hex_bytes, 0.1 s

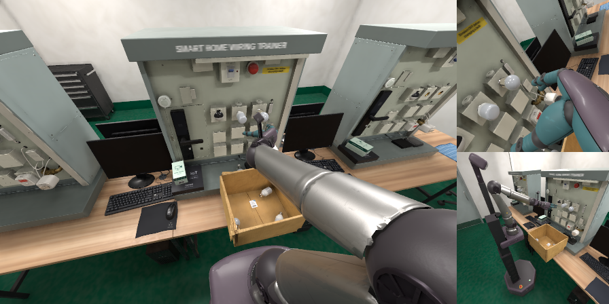R 123 372 531, -34 40 86, 93 0 36, 96, tips 15 -11 123, 24 104 125, 6 104 125, -10 40 66, -22 39 59. Base. Head -12 43. Camera 951, 0 68 73, 100 0 0

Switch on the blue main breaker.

done
